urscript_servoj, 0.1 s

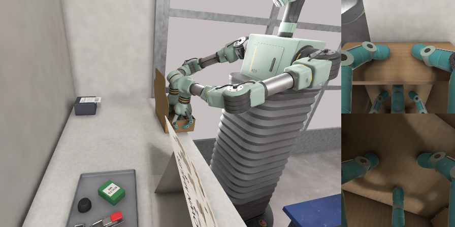R joints 44 50 -61 108 -154 110 112, 426 -276 17, 0 1 -100, 11 99 1, 59, tips 0 -38 146, 32 19 146, -33 19 146. L joints 70 -2 -92 79 -137 95 77, 443 -120 40, -1 -10 -100, 92 40 -5, 35, tips 0 29 144, 21 -9 142, -22 -13 143. Torso joints 465. Base. Camera 861 666 549, -37 -82 -44, -92 37 8
servoj([0.7697, 0.8655, -1.0652, 1.8925, -2.6939, 1.9178, 1.9549]) # right
rq_move(149) # right
set_thumb([0.000, -0.038, 0.146]) # right
set_index([0.032, 0.019, 0.146]) # right
set_middle([-0.033, 0.019, 0.146]) # right
servoj([1.2141, -0.0351, -1.6113, 1.3864, -2.3965, 1.6599, 1.3524]) # left
rq_move(192) # left
set_thumb([0.000, 0.029, 0.144]) # left
set_index([0.021, -0.009, 0.142]) # left
set_middle([-0.022, -0.013, 0.143]) # left
set_torso([0.465])
set_base([0.000, 0.000, 0.0000])

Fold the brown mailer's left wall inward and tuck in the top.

servoj([0.7626, 0.8583, -1.0746, 1.8778, -2.7000, 1.9097, 1.9491]) # right
rq_move(138) # right
set_thumb([0.000, -0.038, 0.147]) # right
set_index([0.034, 0.019, 0.147]) # right
set_middle([-0.038, 0.024, 0.148]) # right
servoj([1.2255, -0.0940, -1.6674, 1.3083, -2.4049, 1.6962, 1.3369]) # left
rq_move(172) # left
set_thumb([0.000, 0.031, 0.146]) # left
set_index([0.025, -0.015, 0.146]) # left
set_middle([-0.026, -0.015, 0.146]) # left
set_base([0.000, 0.000, -0.0001])
